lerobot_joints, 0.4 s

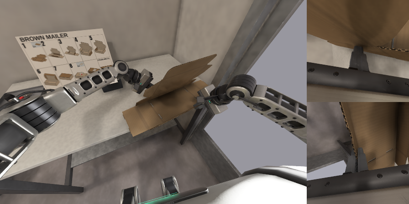R joints -1 65 -7 132 -125 77 -66, 384 -290 895, 44 13 -89, 85 26 46, 3. L joints 69 10 -76 64 108 -56 33, 508 -120 921, -7 -77 -63, 6 63 -78, 0. Torso joints 405. Base. Head -12 48. Camera 117 -16 1277, 66 -14 -74, -21 -98 0
{"right_j1.pos": -0.9, "right_j2.pos": 65.0, "right_j3.pos": -6.5, "right_j4.pos": 132.4, "right_j5.pos": -124.6, "right_j6.pos": 76.6, "right_j7.pos": -65.6, "right_grip.pos": 2, "left_j1.pos": 69.4, "left_j2.pos": 9.9, "left_j3.pos": -75.8, "left_j4.pos": 63.9, "left_j5.pos": 108.0, "left_j6.pos": -55.9, "left_j7.pos": 33.3, "left_grip.pos": 0, "t1.pos": 405.5, "forward.pos": 0.0, "left.pos": 0.0, "turn_left.pos": 0.0, "pan.pos": -12.0, "tilt.pos": 47.9}

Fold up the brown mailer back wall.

{"right_j1.pos": -4.5, "right_j2.pos": 65.6, "right_j3.pos": -4.2, "right_j4.pos": 133.5, "right_j5.pos": -125.9, "right_j6.pos": 74.0, "right_j7.pos": -65.2, "right_grip.pos": 0, "left_j1.pos": 69.9, "left_j2.pos": 9.3, "left_j3.pos": -76.7, "left_j4.pos": 64.1, "left_j5.pos": 106.8, "left_j6.pos": -55.3, "left_j7.pos": 35.0, "left_grip.pos": 0, "t1.pos": 405.5, "forward.pos": 0.0, "left.pos": 0.0, "turn_left.pos": 0.0, "pan.pos": -12.0, "tilt.pos": 47.9}
